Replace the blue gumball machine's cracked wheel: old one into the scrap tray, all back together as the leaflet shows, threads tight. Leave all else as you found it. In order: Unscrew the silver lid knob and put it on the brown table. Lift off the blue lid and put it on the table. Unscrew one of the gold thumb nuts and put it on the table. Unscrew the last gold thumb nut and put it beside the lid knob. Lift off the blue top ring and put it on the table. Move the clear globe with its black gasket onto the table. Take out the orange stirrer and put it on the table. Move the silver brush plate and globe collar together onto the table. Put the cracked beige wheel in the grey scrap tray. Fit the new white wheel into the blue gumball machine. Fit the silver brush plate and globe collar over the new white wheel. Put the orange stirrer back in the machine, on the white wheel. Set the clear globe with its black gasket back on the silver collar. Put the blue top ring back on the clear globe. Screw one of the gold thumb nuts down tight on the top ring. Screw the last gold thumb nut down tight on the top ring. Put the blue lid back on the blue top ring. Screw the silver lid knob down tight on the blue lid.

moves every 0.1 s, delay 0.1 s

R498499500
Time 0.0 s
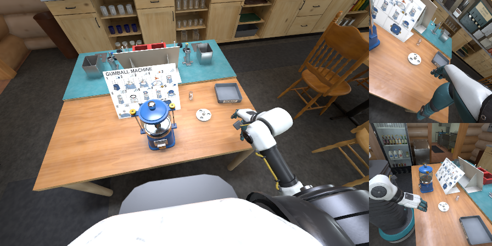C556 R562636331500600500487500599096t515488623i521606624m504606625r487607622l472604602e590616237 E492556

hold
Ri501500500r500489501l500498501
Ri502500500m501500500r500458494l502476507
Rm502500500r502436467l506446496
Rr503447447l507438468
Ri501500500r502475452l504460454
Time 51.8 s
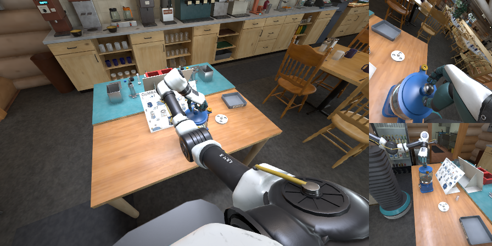C548 R517628389500600500600500503038t515520624i523573625m506573625r490540566l478539560e510598312 E475548

R499498499500499500500t500505501i500495501m500496501
R499498499500498500500t500506499i500498500m500498499r500500499l500500499
Rt500504500i500496500m500495500r500500501l501500500
R500499499500498500500t500504500i500495500m500495500r500500501
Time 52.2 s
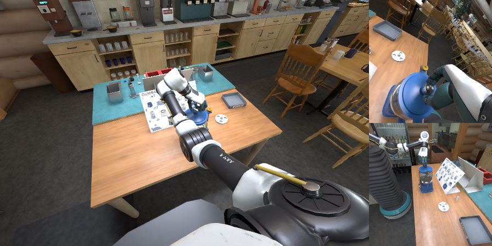C548 R517628389500600500600500505030t515525624i523570625m506570625r490540565l478539559e510598312 E475548

R500498499i500496501m500496501r500500501
R500498499500497500500t500499500i500501500m500499500
R499498499500481501500t501507498i500498499m500497499r500500498l500500499
R499499499500460501500t501515496i499494498m500494497r500500497l500500498
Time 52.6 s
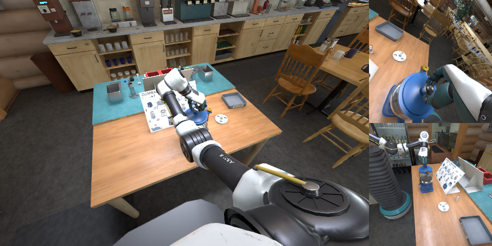C548 R517628389500600500600500509028t515525625i524568626m506567626r490540566l479539559e510598312 E475548

R499498498500444500500t502520494i499491497m500491496l500500497
R500497498501439500500t501517495i499493498r500500497
R500497498501438500500t500518495i499492498m500490497r500500497l501501497
R500497498501438500500r500500497
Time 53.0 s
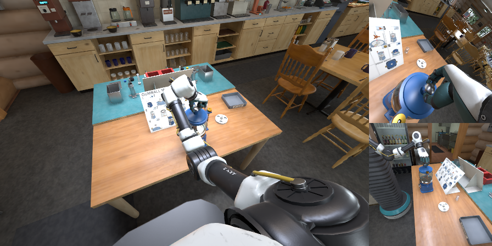C547 R516628389499600499569501572023t516528624i524566625m506567625r490540563l479539557e516611302 E475548

R500497499501437500500r500500497l501501498
R500498499500438500500m499490496r500500497l500500498
R500498499500438500500
R500498499500439500500r500501497l500500498
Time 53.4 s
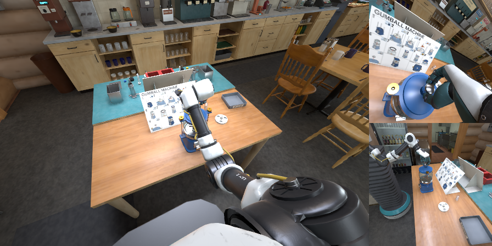C547 R517628389500600499493501600023t516528624i524566625m506566625r490540559l479540554e532618298 E475548

R500499499500439501500
R499499499499440501500
R500498499499439501500r500501499l500501499
R500498499499440501500
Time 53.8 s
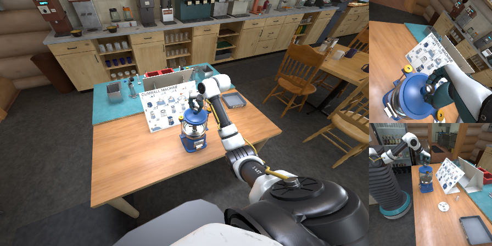C547 R516628389502600500423501563023t516528624i523565625m506566625r490541557l479540552e550613304 E475548

R499498499499442501500
R499498499499446501500t499518494r499501499l500501499
R499498499499450501500
R499498499499458501500
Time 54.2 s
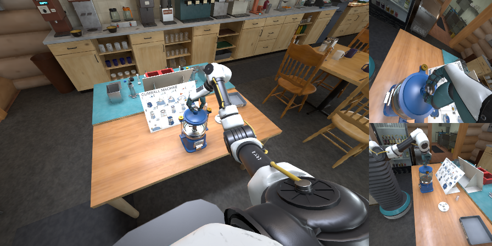C547 R516628389501600501400501493023t516528624i523565625m506566625r490542556l478541551e548600316 E475548

R498498499499467500500
R498496498499481500500
R498495498
R498494498
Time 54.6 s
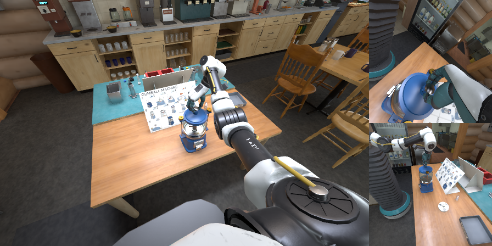C548 R517628389500600500410500456023t516528624i524565625m506566625r490542556l478542551e538587325 E475548

R498493498
R498493498500500500500
hold
R498496498
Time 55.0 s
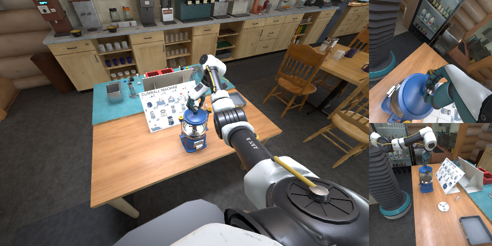C548 R516627389500600500410500456023t516528624i524565625m506566625r490542556l478542551e538586325 E475548

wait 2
R498499498
R498502498
R498502498
hold
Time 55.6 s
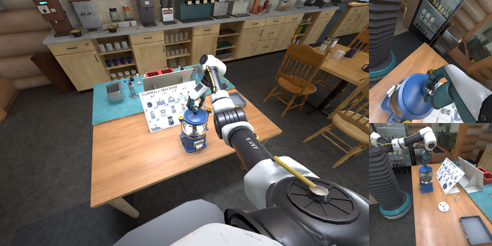C548 R517627389500600500410500456023t516528624i524565625m506566625r490542556l478542551e538586325 E475548

Rt498518495r500501500
hold
hold
Rt499509497i500497499m500495498
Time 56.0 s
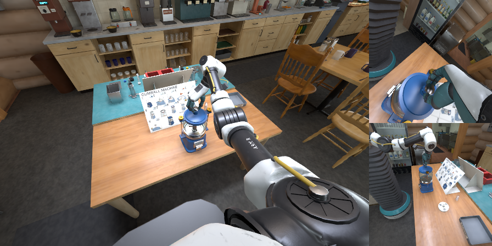C548 R517628389500600500410500456023t515528624i524565625m506566625r490542556l478542551e538586325 E475548

R498498499499504500500t501500500i500501500m500499500r500499500
R498498499499516500500t501498500i500502500m500502500
R499498498500529499500t500497500i500505500m500505500
R500499497500538499500t499495500i500507500m500507500r500499502l500499501
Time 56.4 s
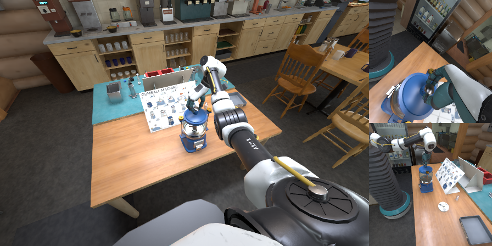C548 R516628390500600500407500463026t517525624i524566625m506566625r490542556l478542551e539588324 E475548

R501498497500546500500t499495500i500507500r500498503l501498505
R501498498500552501500i500504500r500499506l500499504
R500498497500555501500t499499500l501498504
R498498498500555501500r500500503l500499504
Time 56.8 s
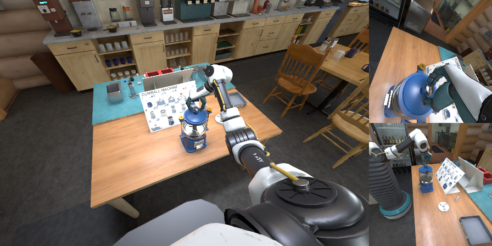C548 R517628389501600500402501520038t515520624i524574625m506573625r490540559l478540554e551603312 E475548

R498498498500556500500r500500502l501499504
R498499499500555500500r500500502
R498499499500556500500r500500502
R499499499500556499500r500500502l500500501
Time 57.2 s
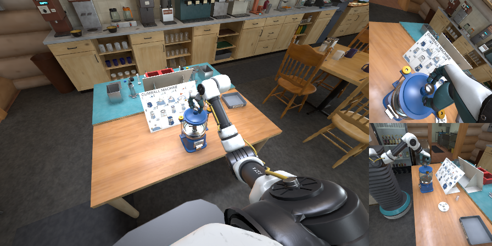C547 R516628389500600499442500581038t515520624i524574625m506573625r490540563l479539559e549615302 E475548

R499498498500556499500r500500502
R499498498500553499500
R499498498500541499500
R499499499499527498500
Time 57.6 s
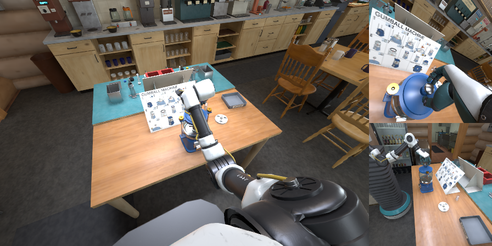C547 R517628389498600500511500599038t515520624i524574625m506573625r490540566l479539559e531619297 E475548

R499499499499513498500
hold
R499498498500501500500
hold
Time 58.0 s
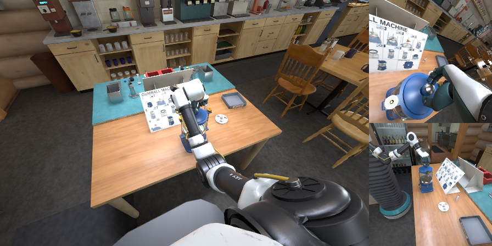C548 R516628389500600500535500594038t515520624i524574625m506573625r490540566l479539559e525617297 E475548

hold
Rt500501500
R500499499500499500500t500510500i500490500m501490500
Rt501505500i500499501m500498500
R500499499500498500500t500503500i500498500m500497500
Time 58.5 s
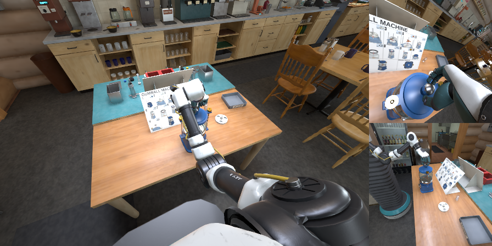C547 R516628389499600500535500594030t515525624i524569625m506569625r490540566l479539559e525617297 E475548

R499498499500498500500t500499500i500496500
R499498499500498500500i500495500
R499498499500495500500m500501500
R499498498500476500500t500503500i499500500m500499500
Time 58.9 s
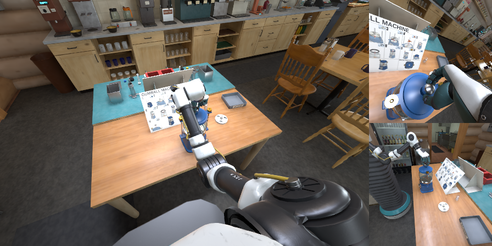C547 R516628389499600500533501594028t515525624i524567625m506569625r490540566l479539559e525617297 E475548

R499498498500455500500t501508498i499498499m500497499r500500498l500501499
R501498498500442500500t501511498i499496499m500494499r500500497l501500497
R501498499500439500500t501513497i499494498m500494498l501501497
R500497499500439501500t501513497i499493498m500493498r500500497
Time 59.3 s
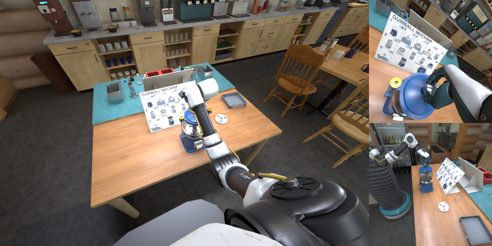C547 R516628389500600499476501597024t516528624i523566625m506568625r490540564l479539558e537618298 E475548

R499497499500438501500t500515496i499492498m500492498r500500497l501501497
R499497499500438501500t500517495i499492498m500492497
R500497499500438501500t500518494m500492497r500500497l500500498
R499497499500440502500r500501497l500500498
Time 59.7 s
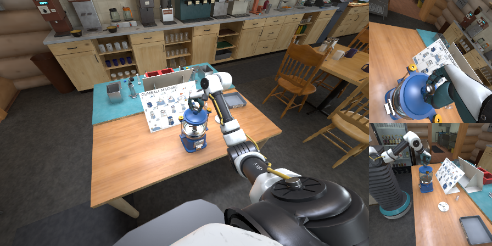C547 R516628389502600499412502548023t516528624i523565625m506567625r490540561l479540555e552610306 E475548

R499497500500443502500l500500498
R498497500500449501500
R498497500500455501500r500501498l500501498
R498496499500466500500
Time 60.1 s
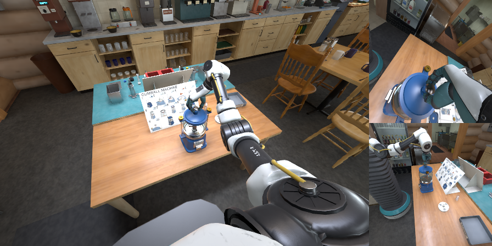C547 R517628389501600500403501477022t516528624i523565625m506567625r490541558l479540553e545596319 E475548

R498495499500482500500
R498493499r499501499l500501499
R498492498
R498492498
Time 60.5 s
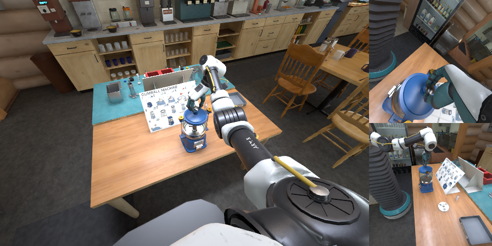C548 R517628389501600499410500456022t516528624i523565625m506567625r490542556l478541551e538586325 E475548

hold
hold
hold
hold
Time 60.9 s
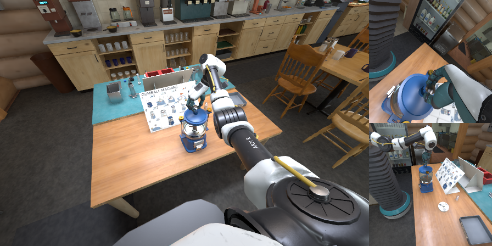C548 R516626389501600500410500456022t515529624i523565625m506567625r490542556l478542551e538586325 E475548

hold
hold
hold
R500497497
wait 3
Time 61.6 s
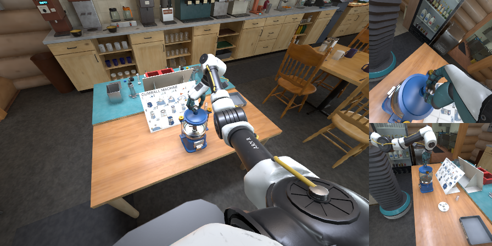C548 R517626389501600500410500456022t515529624i523565625m506567625r490542556l478542551e538586325 E475548

R500501499
R500503499
R500503498
Rm499490497r500501500
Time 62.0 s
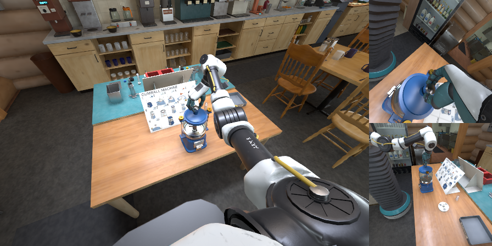C548 R517627389501600500410500456022t515529624i523565625m506567625r490542556l478542551e538586325 E475548

R499501498
hold
hold
Rt500508498i500496499m500495498
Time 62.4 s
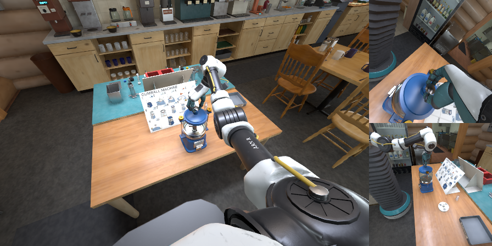C548 R517628389501600499410500456022t515529624i523565625m506567625r490543556l478542551e538586325 E475548

R499497499501504500500t499500500i500499500m501500500
R499498499501517500500t500498500i500502500m500502500
R499498499500531500500t499497500i500505500m500505500
R500498498500541500500t499494500i500507500m499506500r500499502l500499501
R500498498500548500500t499494500i500507500m500505500r500500504l501497503
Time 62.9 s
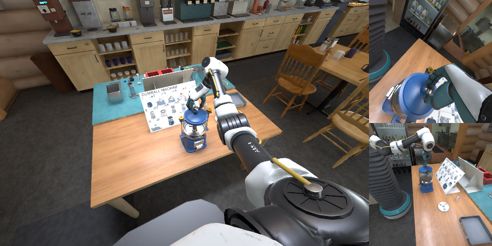C548 R517628389501600500403501475028t516526624i524567625m506569625r490543556l478542551e543593321 E475548

R500499497501553500500i500504500m500502500r500499505l501498505
R499499497501555501500r500499503
R498498497500556501500r500497504l500500502
R498498498500556501500r500498503l500500503
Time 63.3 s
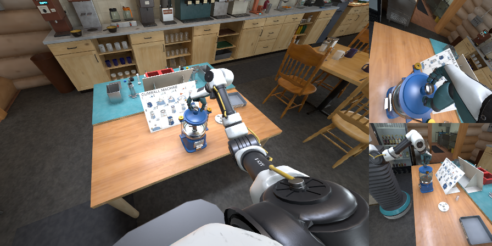C548 R517628389501600500409501541039t515520624i524574625m506574625r490542561l479539555e553607309 E475548

R498499499500556500500r500499505
R499499500500556500500r500500502l500500503
R499499500500556499500r500500502
R499499499500556499500
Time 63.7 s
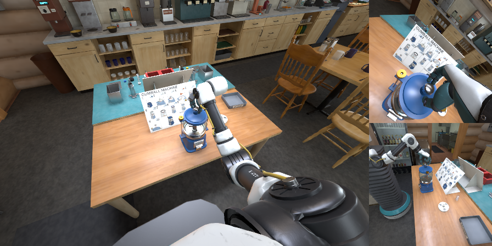C547 R517628389499600500461500592039t515520624i524574625m506574625r490540565l478539558e545617300 E475548

R499499498500551499500l501500501
R499498498499539499500
R499498498499524498500
R500499499499511498500
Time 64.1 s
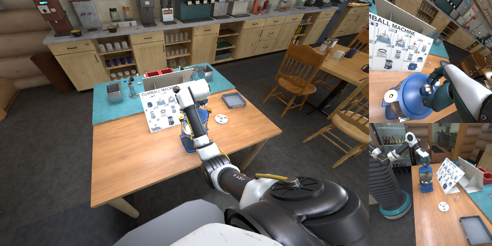C547 R517628389499600500526500597039t515520624i524574625m506574625r490540566l479539559e528618297 E475548

R500499498500504499500
hold
R499498498
hold
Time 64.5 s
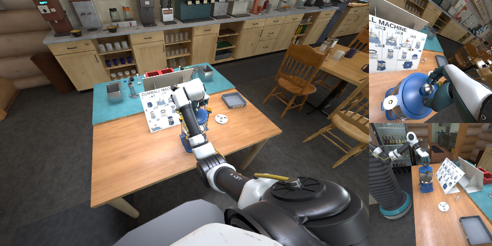C548 R517628389500600500536500593039t515520624i524574625m506574625r490540566l479539559e525617297 E475548

hold
hold
R499499500
hold
hold
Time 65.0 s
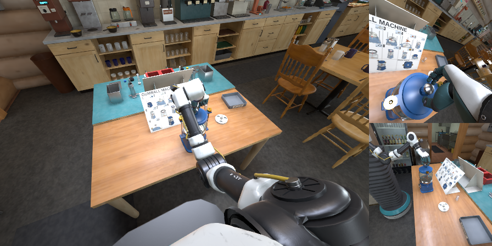C547 R517628389500600500536500593039t515520624i524574625m506574625r490540566l479539559e525617297 E475548

hold
R499498498500499500500t500509500i500491500m500491500
Rt501503500i500499500m500499500
R499498499500498500500t501509499i499496500m500496499r500501498l500500499
R499498499500498500500t500498500i500495500m500495500r500501500l500499500
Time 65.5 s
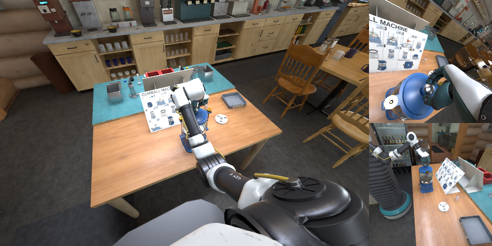C547 R517628389500600500535500594030t515524624i524569625m506569625r490540566l479539559e525617298 E475548

R499498499500498500500i500496500m500495500l500500501
R499498499500495500500i500496500m500496500r500500501l500500501
R499499499500476500500t500505499m500499499
R500499498500455500500t501513498i499495499m500496498r500500497l500500497
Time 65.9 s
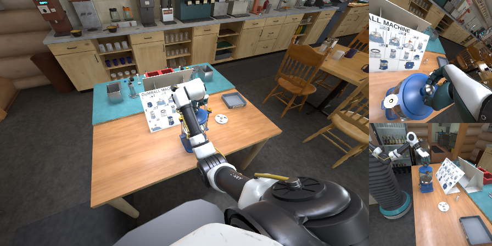C548 R516628390500600499529501596028t515523624i524566625m506566625r490541566l479539560e525617298 E475548

R501498498500442500500t501512498i500496499l501500497
R500498498500439501500t501512497i499494498m500495498
R498498498500439501500t498512497i499491497r500500497l501501497
R498498498500438501500t496514496i499490497m501494498
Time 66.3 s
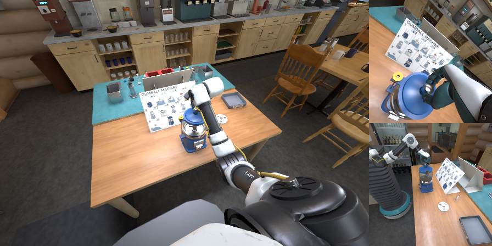C547 R516628389501600499456501590023t519527624i523566625m505565624r490541563l479539557e542617300 E475548

R499497499500439501500t494515495m500493497r500500497
R501498499500439501500t491515495r500500497l500500498
R502497500500441501500t488514496i499494498m500492497l500500498
R503497503500444501500t487513496i499496499r500501497l500500498
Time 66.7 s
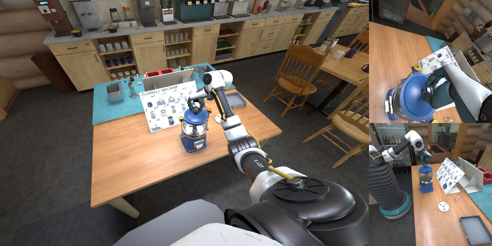C547 R516628389501600499405501531018t524530623i524562624m505565624r490541560l479540554e552607310 E475548

R501498503500448501500
R500497501500453500500t485512496i499492498m501492497l500501498
R500496500500464500500i499491497m502494498r499501498
R500494500500480500500i499493498m501491497
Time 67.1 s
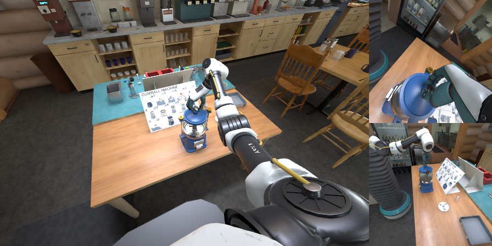C547 R517628389500600499406500466015t525534622i523562624m505566624r490541557l479541552e542592322 E475548

R500493501
R499492501t484507497i500497499m500489496r500501499l500501500
R499491501
R499492501
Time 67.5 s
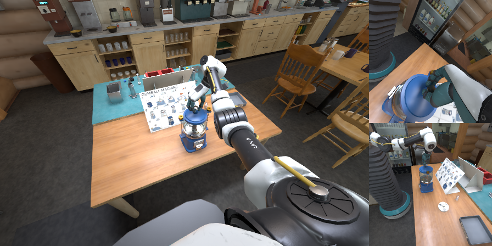C547 R517628389500600499410500456015t521533623i523560624m506566625r490542556l478542551e538586325 E475548

hold
Rt492508497i499499500m499489495
Rt503514496i499496500m499489497
Rt507509499i500499501m499492498
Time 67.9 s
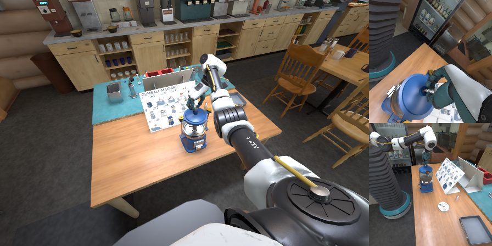C548 R517627389500600500410500456014t509533622i523558623m507565625r490543555l478542551e538585325 E475548

Rt507504500i500502501m500495499
R501496496t502503500m500494498
R502497495t499503499
Rt497500500i501503501m500496499r500500501
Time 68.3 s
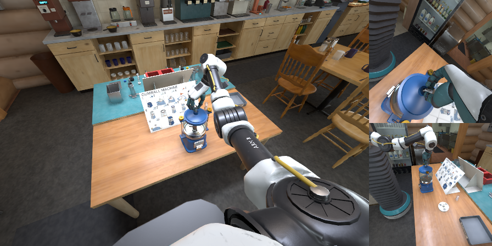C548 R517626389500600500410500456015t515532624i523559624m507565626r490543555l478542551e538585325 E475548

R500498497t498500500m500497499r500499502l501499501
Rr500499503l501499502
Rt500503499i500499500m500497499r500499503l501499503
Rt502500500i500502500m500499500r500499505l501499504
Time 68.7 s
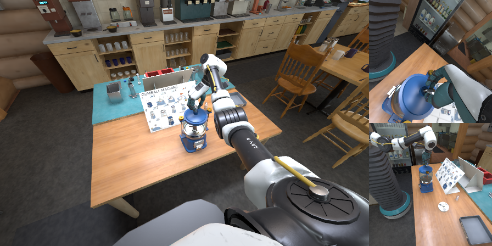C548 R517626389500600499410500456016t513531624i524561625m507563625r490542558l479541553e538586325 E475548

Rt502499501m500501501l500499503
hold
Ri500501501r500500502l500500502
R499500498r500500502l500500502
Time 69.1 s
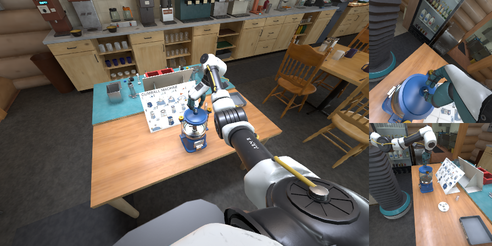C548 R517626389500600499410500456018t515530624i524563625m507563625r490541562l479540556e538586325 E475548

R499503498r500500502
R499504498r500500502l500500502
Rr500500502
hold
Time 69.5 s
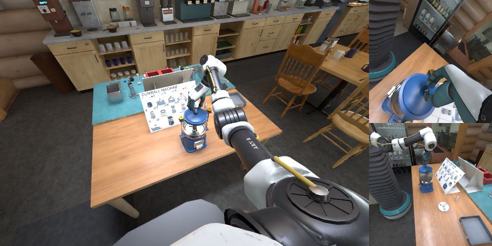C548 R517628389500600499410500456018t515530625i524563626m507563626r490541564l478540558e538586325 E475548

Rr500499501l500499501
R500498497
hold
hold
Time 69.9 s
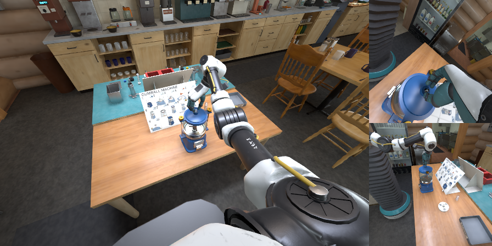C548 R517628389500600499410500456018t515530625i524563626m507563626r490540566l478539560e538586325 E475548

hold
Rt500492500i500507500m500508500
R500498498501504500500t500490500i500510500m500510500
R500498499501517500500
R500498498500530500500
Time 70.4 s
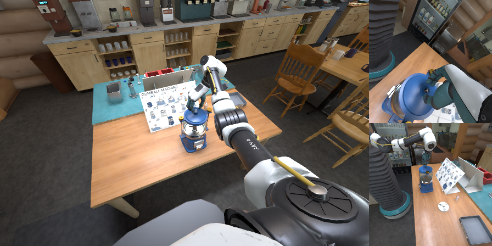C548 R517628389500600500409500459033t515523625i524570626m507571626r490540566l478539560e539587324 E475548

R500498497500541500500
R500498497500548500500m500501500
R499498498500553500500
R498498498500555500500
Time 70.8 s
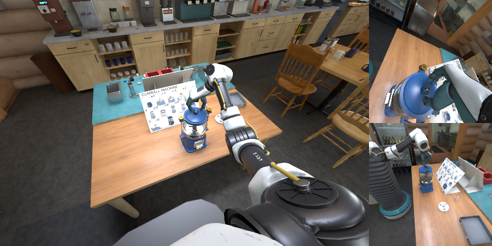C548 R517628389501600500401501515038t515521625i524573626m507573626r490540566l478539560e549601315 E475548

R497499498500556501500
R498499498501556501500
R499499499501556500500
R499498499500556499500
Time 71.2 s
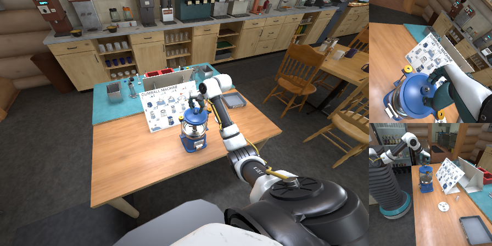C547 R517628389500600500437500578038t515520625i524573626m507574626r490540566l478539560e552613303 E475548

R499499499499556499500
R499499499499556499500
R499499499500551499500
R499498499500538499500
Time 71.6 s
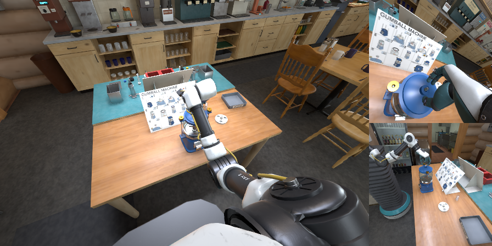C547 R517628389499600499507501600038t515520625i524573626m507574626r490540566l478539560e535619298 E475548

R499499498500524499500
R500498498500511499500
hold
R499499499
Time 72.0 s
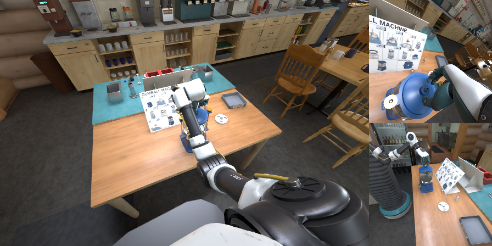C548 R517627389499600501536500593038t515520625i524573626m507574626r490540566l478539560e525618297 E475548

R499499499499500499500
hold
hold
hold
